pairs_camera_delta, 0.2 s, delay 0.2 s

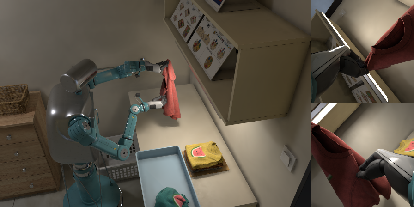R 56 -45 1868, 51 -53 68, 86 28 -42, 0, tips 14 38 126, 20 49 125, 4 47 126. L 65 -245 1734, 73 -43 53, -68 -43 59, 0, tips 15 -36 125, 23 -49 125, 3 -50 126. Base. Camera 1378, -3 -80 -60

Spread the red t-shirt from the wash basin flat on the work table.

R: position x=+1 y=+0 z=-3 rotation rx=-1.5 ry=-1.9 rz=-0.7 thumb thumb_x=+3 thumb_y=+21 thumb_z=-8 index index_x=+0 index_y=-13 index_z=-6 middle middle_x=+1 middle_y=-6 middle_z=-3 | L: position x=-1 y=-1 z=+2 rotation rx=-1.2 ry=-0.6 rz=+0.8 thumb thumb_x=+2 thumb_y=-20 thumb_z=-7 index index_x=-3 index_y=+12 index_z=-4 middle middle_x=+1 middle_y=+6 middle_z=-3
